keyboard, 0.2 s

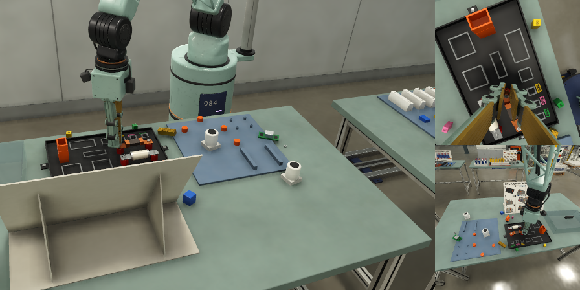R -238 761 1118, 0 100 0, 10 0 100, 13. Base. Camera 1617, 5 56 83, 100 -10 0

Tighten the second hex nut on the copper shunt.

> s4 q18
